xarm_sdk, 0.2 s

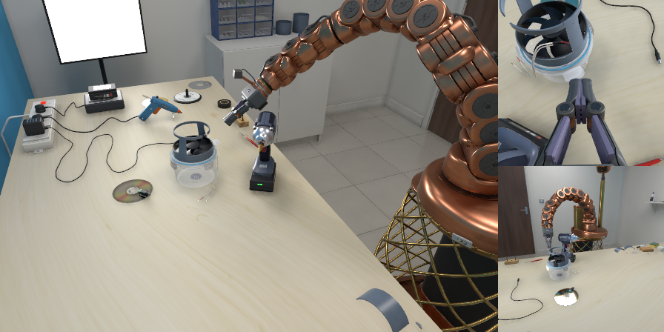R 545 -500 162, 76 -4 -65, -6 -100 0, 0. Camera 870 489 674, -31 -77 -55, -93 37 1
arm.set_servo_cartesian([544.7, -500.3, 161.7, 180.0, -49.5, -3.3])
arm.set_gripper_position(0)

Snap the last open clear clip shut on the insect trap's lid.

arm.set_servo_cartesian([543.0, -501.0, 143.6, 180.1, -49.9, 1.7])
arm.set_gripper_position(1)
